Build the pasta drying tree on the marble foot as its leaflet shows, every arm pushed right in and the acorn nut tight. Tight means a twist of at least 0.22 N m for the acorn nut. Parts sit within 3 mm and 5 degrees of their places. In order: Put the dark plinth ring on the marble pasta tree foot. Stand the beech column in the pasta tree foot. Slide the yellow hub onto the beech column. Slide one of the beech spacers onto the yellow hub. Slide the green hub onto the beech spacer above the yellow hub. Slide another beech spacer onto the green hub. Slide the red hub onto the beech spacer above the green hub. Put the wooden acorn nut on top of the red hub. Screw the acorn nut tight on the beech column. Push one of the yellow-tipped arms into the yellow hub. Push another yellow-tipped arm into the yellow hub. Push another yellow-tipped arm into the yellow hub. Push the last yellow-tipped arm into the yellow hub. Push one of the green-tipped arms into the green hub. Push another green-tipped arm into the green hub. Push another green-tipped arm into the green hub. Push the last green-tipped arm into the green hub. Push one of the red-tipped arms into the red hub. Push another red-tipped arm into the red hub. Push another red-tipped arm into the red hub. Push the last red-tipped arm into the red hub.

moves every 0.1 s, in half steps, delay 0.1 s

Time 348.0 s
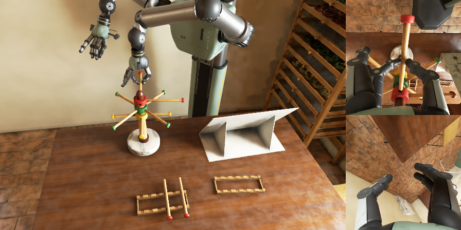C543 R408660527471587460477453415048t500466645i523532646m500531647r477602629e414595627 L463684507500600500600500509006t500513644i523422645m500489646r477416643e534588493

L500500490
L504498487
hold
hold
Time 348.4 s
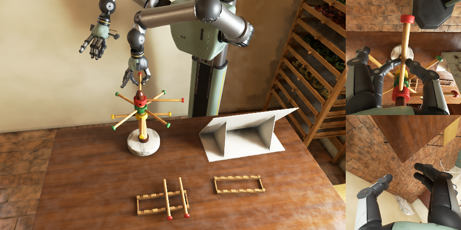C543 R408660527471587460477453415048t500466645i523532646m500531647r477602629e414595627 L462684504500600500600500509006t500513644i523422645m500489646r477416643e534588492

hold
L502498502
hold
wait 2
L505498493
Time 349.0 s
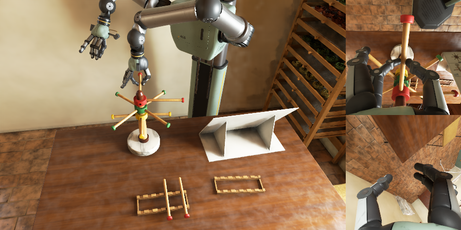C543 R408660527471587460477453415048t500466645i523532646m500531647r477602629e414595627 L462684504500600500600500509006t500513644i523422645m500489646r477416643e534588492

L505500485
L504500481
L505500483
L504498489
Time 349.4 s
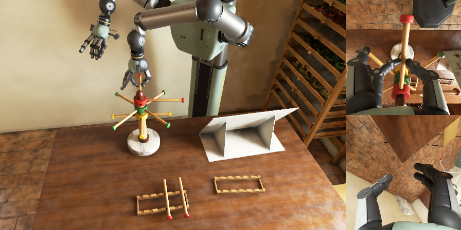C543 R408660527471587460477453415048t500466645i523532646m500531647r477602629e414595627 L462684501500600500600500509006t500513644i523422645m500489646r477416643e535588491

hold
hold
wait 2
Lt500495498m500509496r500498499
Lt500501500m500501500r500499500
